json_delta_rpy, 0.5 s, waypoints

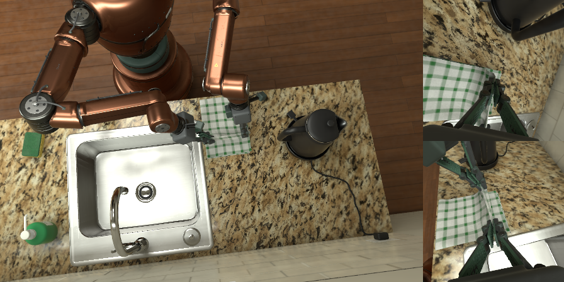R 688 -266 999, 50 29 -81, 69 -70 18, 2. L 775 -165 999, 35 -16 -92, 66 -66 36, 2. Camera 852 -467 2238, -12 16 -98, 79 62 0

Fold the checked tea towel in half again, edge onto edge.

{"right": {"position": {"x": -51.4, "y": 53.7, "z": 99.8}, "rotation": {"roll": -4.4, "pitch": 2.5, "yaw": -0.9}, "grip": 0.00}, "left": {"position": {"x": -47.1, "y": 55.2, "z": 101.2}, "rotation": {"roll": -5.3, "pitch": 5.2, "yaw": -2.8}, "grip": 0.00}}
